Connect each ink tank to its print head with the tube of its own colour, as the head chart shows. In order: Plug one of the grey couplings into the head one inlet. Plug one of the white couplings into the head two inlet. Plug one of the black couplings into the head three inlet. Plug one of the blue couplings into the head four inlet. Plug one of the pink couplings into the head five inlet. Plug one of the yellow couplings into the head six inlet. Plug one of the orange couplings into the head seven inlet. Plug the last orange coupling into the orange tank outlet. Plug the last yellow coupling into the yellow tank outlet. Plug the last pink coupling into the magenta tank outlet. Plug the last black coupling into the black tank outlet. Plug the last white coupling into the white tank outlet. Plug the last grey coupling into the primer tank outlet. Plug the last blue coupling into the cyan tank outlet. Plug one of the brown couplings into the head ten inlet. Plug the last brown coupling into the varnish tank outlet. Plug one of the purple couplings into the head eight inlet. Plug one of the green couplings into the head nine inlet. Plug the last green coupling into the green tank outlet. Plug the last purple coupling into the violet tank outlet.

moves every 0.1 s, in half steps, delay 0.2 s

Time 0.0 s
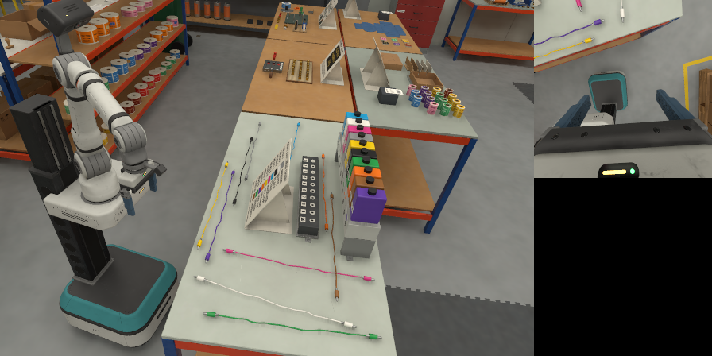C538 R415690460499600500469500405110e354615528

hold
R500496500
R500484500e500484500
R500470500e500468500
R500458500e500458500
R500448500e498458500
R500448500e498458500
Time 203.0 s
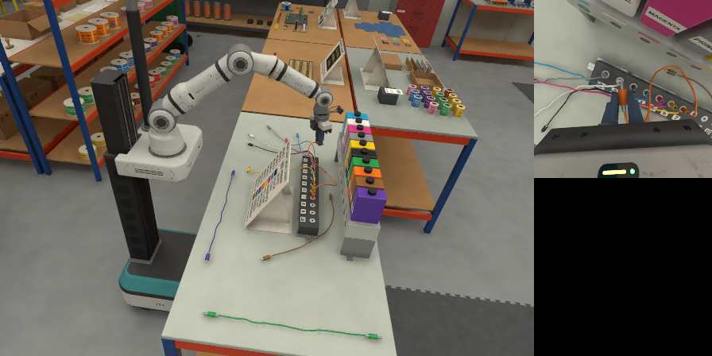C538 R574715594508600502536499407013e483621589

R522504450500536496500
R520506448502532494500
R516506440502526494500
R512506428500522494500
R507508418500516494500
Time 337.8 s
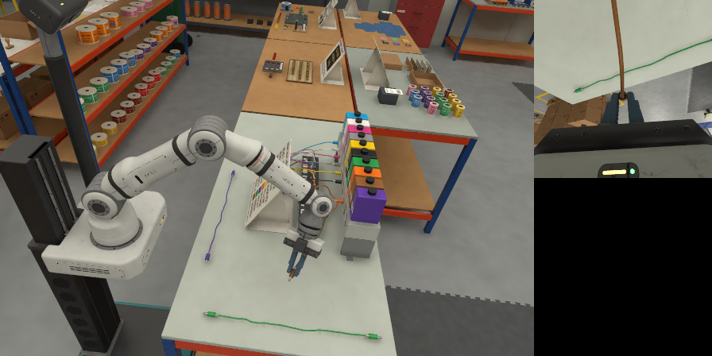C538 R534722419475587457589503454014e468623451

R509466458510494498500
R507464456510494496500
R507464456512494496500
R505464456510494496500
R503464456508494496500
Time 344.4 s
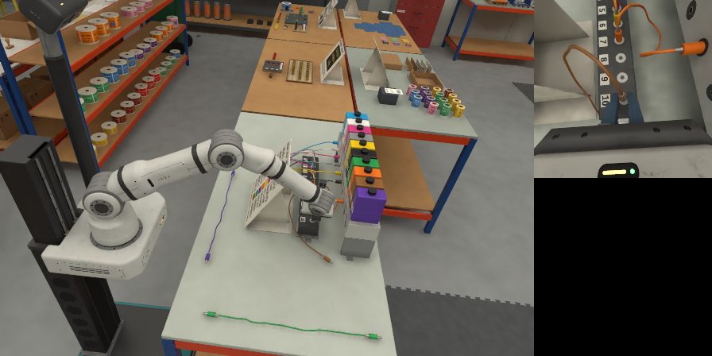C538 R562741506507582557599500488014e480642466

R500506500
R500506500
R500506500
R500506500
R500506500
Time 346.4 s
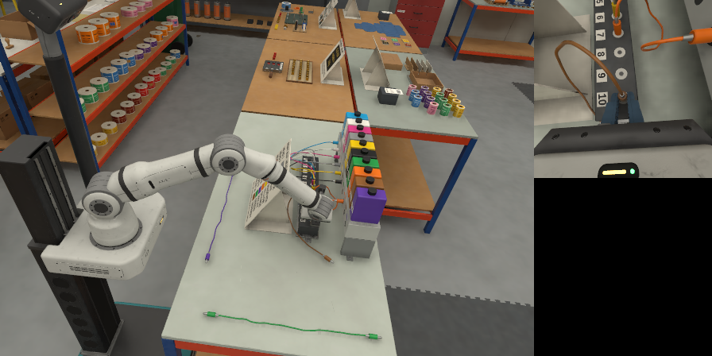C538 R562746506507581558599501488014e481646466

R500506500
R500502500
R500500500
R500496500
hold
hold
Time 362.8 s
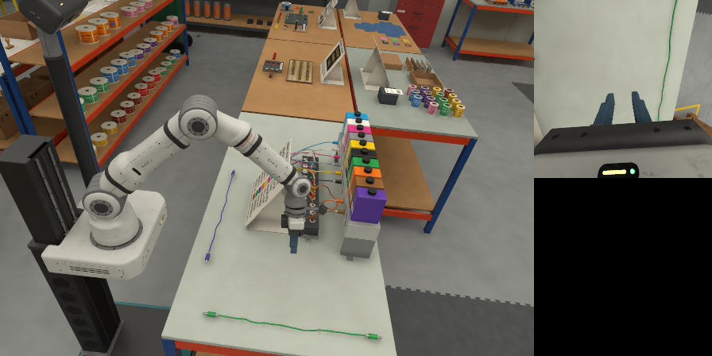C538 R534729449501594467500467406028e462615464

R439524528491476522500
R441524534491474524500
R441522532491474524500
R441520530491474522500
R441518528491474522500
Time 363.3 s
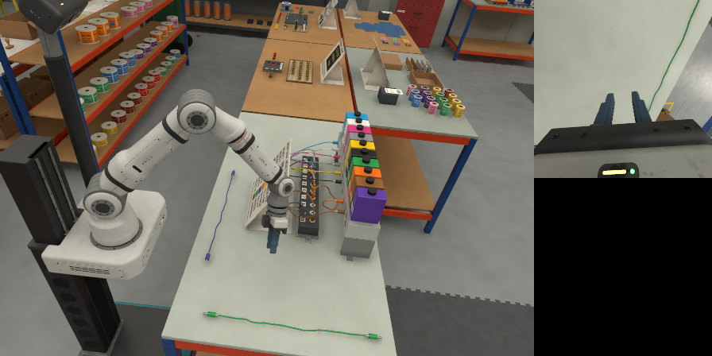C538 R515736455490590457530462413028e460614471

R439516526491474522500
R439514522491472524500
R441510518491472524500
R444510514491474522500
R444508512491474522500
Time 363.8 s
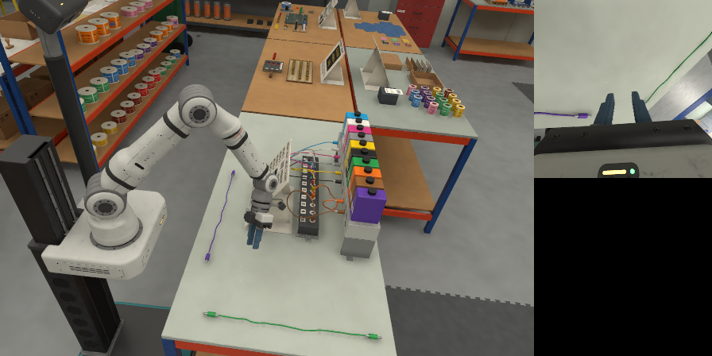C538 R499740462484583446559465428028e458614479

R442506510491474522500
R442504510489474522500
R444502508489474522500
R446500504489474524500
R446498502489474522500
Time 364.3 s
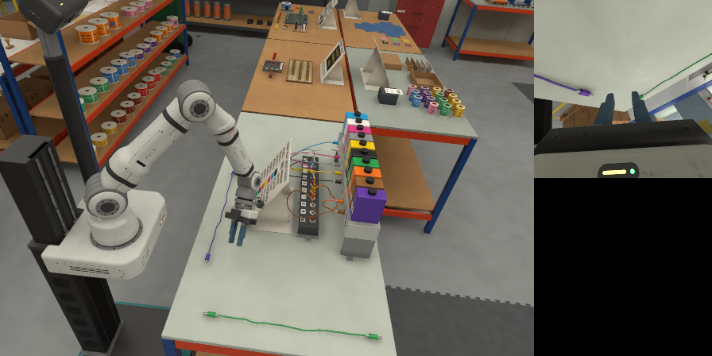C538 R484742465483574435581473448028e456614487

R448496500489474522500
R448492498489474522500
R450492494489474522500
R454494495489474522500
R462504495489478520500
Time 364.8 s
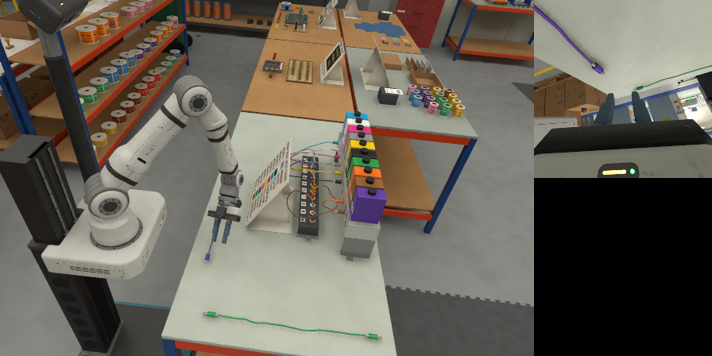C538 R469741465487564424595488473028e452614495

R470516495490482516500
R478534495494488512500
R486546498496492506500
R494544498
R498532498
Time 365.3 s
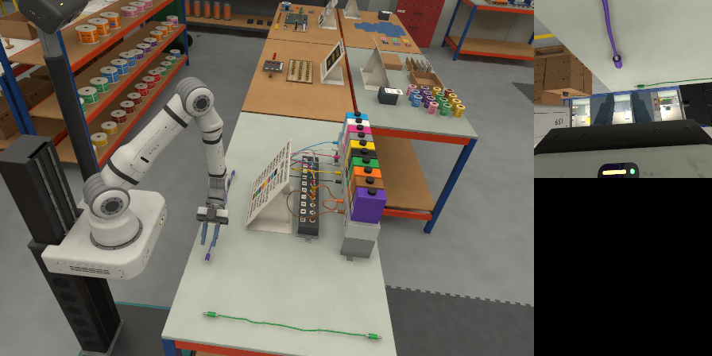C538 R462747464491557418599499488028e454622503

R498516498
hold
hold
hold
R502506500502500502500
R502512500
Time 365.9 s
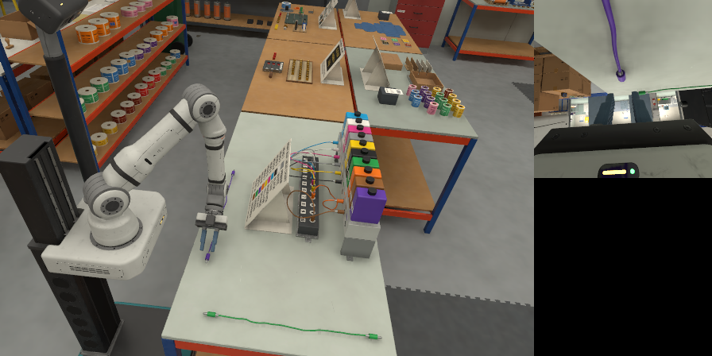C538 R462751464491557418599499488028e456626505

R500520500500498502500
R500526502500496500500
R500530502
R500528500502498500500
R500522500
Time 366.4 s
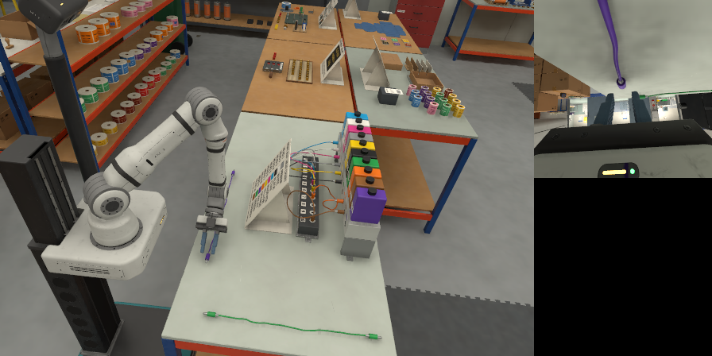C538 R462755464491557418599500490028e458629506

R500514500
R500506500
hold
hold
R500502500500500500472
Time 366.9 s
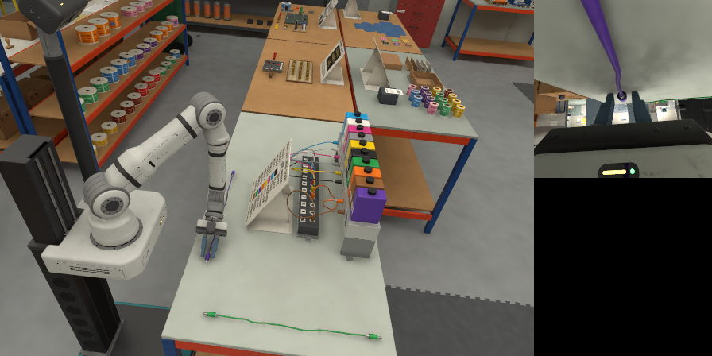C538 R462760464492557419600500491028e461633508

hold
hold
hold
hold
hold
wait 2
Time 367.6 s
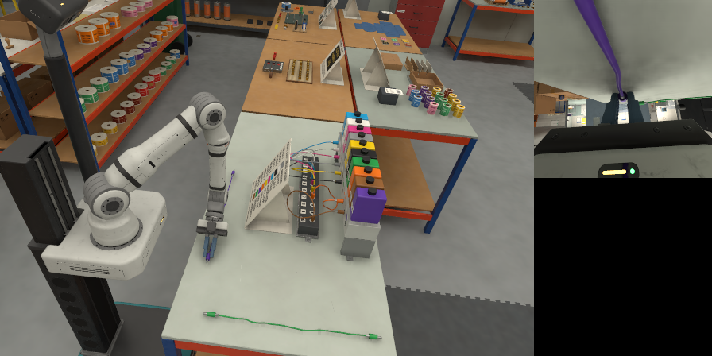C538 R462760464492557418600500491013e461634508

R498494494
R498486488504502500500
R501472480508502500500
R501462472510502500500
R505456466512504502500
R511454458514504502500
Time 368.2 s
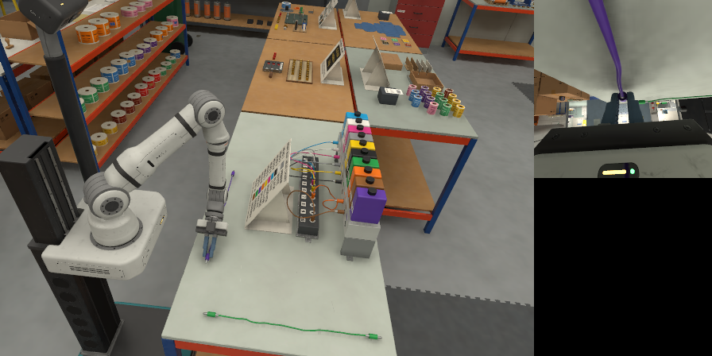C538 R462756461491561421599501490013e459626501

R517458455518502505500
R522460451520502505500
R522460449518500503500
R520460449518500501500
R518462449516498500500
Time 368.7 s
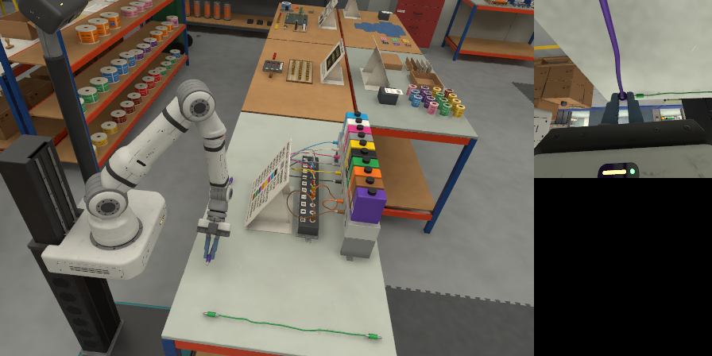C538 R466745449487572432599506487013e453610480

R516462446514498498500
R510460444512496498500
R506460444512496496500
R502458442510496496500
R500458442508496496500
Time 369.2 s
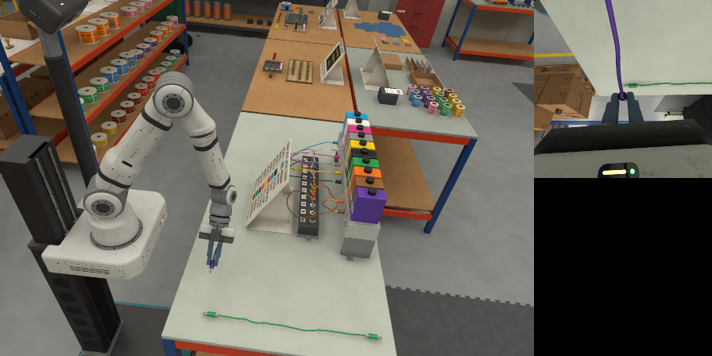C538 R470734434489581443599506491013e441598463

R500458444508496494500
R498460446506496494500
R496460448504496496500
R500458448502496498500
R510458448502498500500
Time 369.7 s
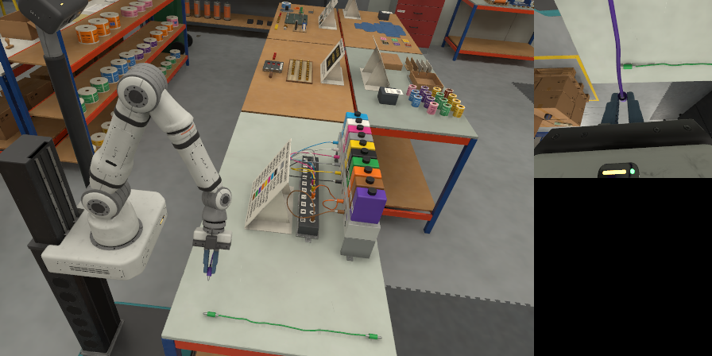C538 R469724419495586449600502495013e426591454

R520458449502502502500
R528456451504504504500
R531456453504504504500
R529454455506502504500
R527454459510500504500
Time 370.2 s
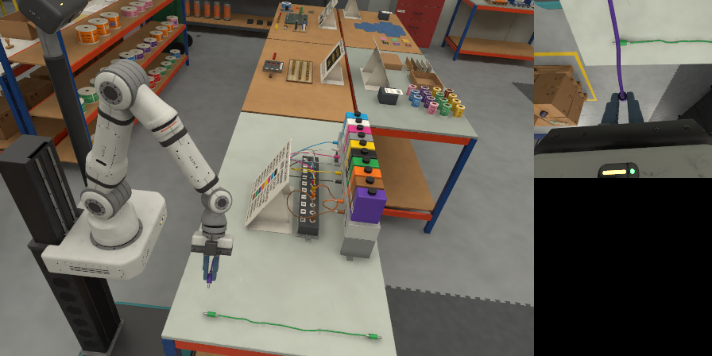C538 R473712405494588453600504494013e420589450

R527452459512500502500
R527450459512500502500
R527448461512498500500
R525448463514496498500
R523448465514494496500
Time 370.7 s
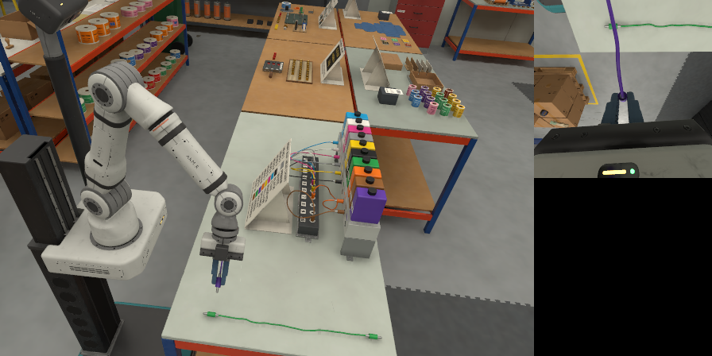C538 R481699394491592462600507495013e418589446

R525446465514492494500
R527446467514490494500
R529444471514490494500
R535446475514494494500
R543448479512496496500
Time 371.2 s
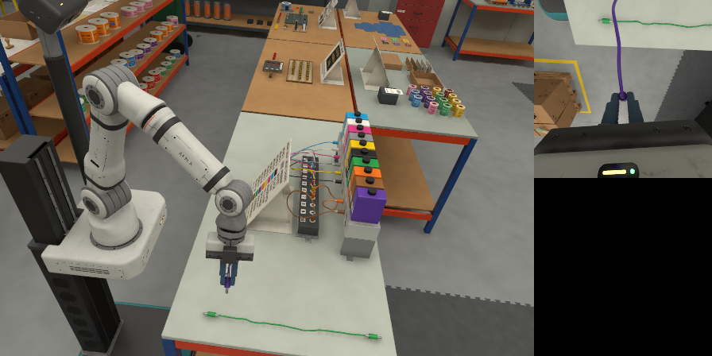C538 R488684384498597474600503503013e417589442

R549452484512498498500
R552456490512500500500
R550460494512500500500
R544466497510500500500
R530476499508500500500
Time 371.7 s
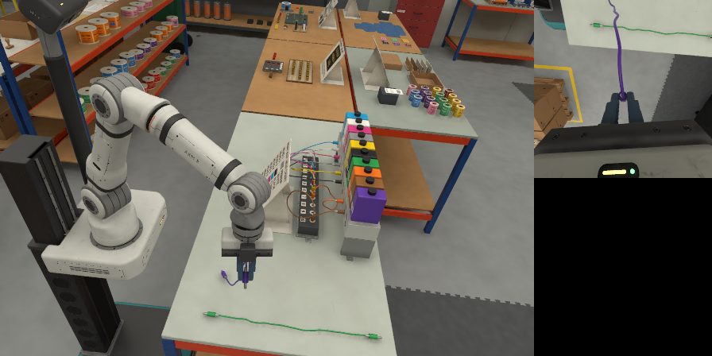C538 R500671380500599486600501505013e425593436

R518484499506498498500
R508490500
hold
R500500500
hold
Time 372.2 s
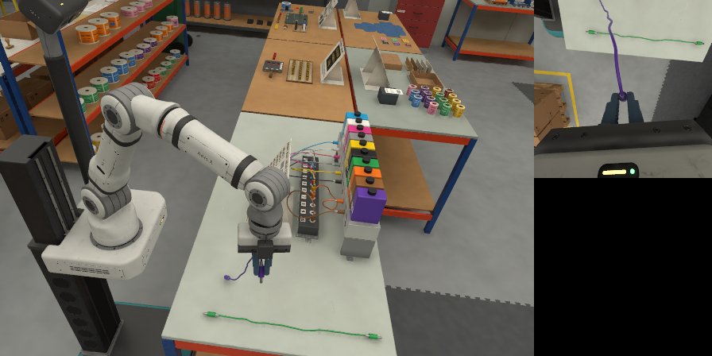C538 R506666380501600491600500506013e428595434

hold
hold
hold
hold
hold
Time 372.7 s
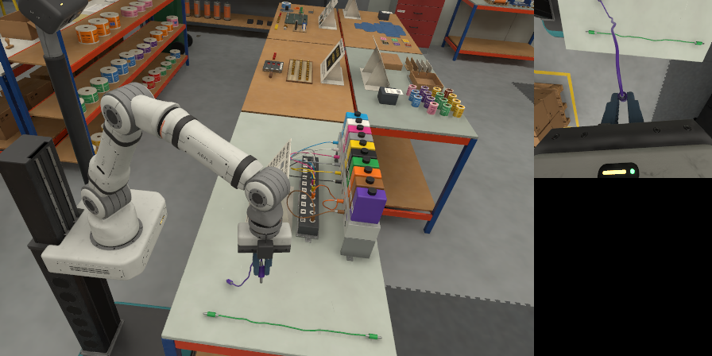C538 R506666379501600491600500506013e428595434

R502500502
R512502506502502500500
R524506513504502500500
R543512521506502500500
R555516528506502500500
